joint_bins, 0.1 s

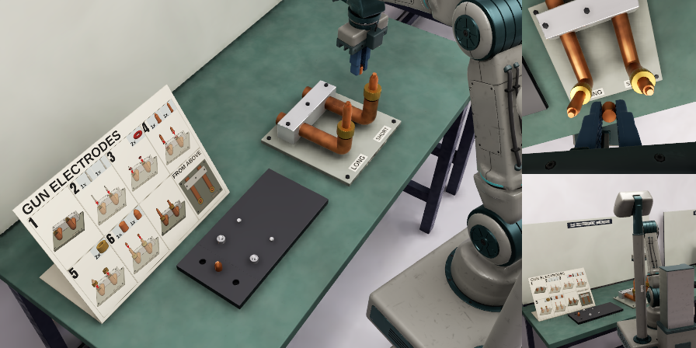R joints 4 19 -5 94 2 67 -15, 548 -68 1060, -1 0 -100, 11 -99 0, 15. Torso joints 486. Camera -264 745 1979, 55 -37 -75, -58 -82 -3

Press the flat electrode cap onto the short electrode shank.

133 131 126 127 129 126 122 0 128
